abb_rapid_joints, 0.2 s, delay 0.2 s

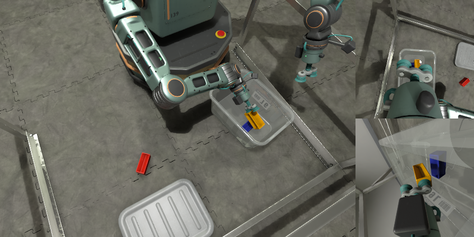R joints 68 0 73 93 28 79 40, 523 120 141, 85 19 -50, -49 -11 -87, 0. L joints 140 27 42 114 46 -6 -9, 570 197 394, 45 -5 -89, -2 -100 5, 40. Torso joints 4. Camera 734 -373 965, -36 20 -91, 47 88 1
T_ROB_R: MoveAbsJ [68.4,-0.1,72.6,93.1,27.8,78.8,40.0], vmax, fine, tool0;
T_ROB_R: g_MoveTo 0.0;
T_ROB_L: MoveAbsJ [140.2,27.1,42.2,114.0,46.2,-6.2,-9.3], vmax, fine, tool0;
T_ROB_L: g_MoveTo 40.0;
Set_torso [4.4];

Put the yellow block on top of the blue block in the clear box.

T_ROB_R: MoveAbsJ [70.1,-3.3,64.8,89.5,22.6,77.5,43.1], vmax, fine, tool0;
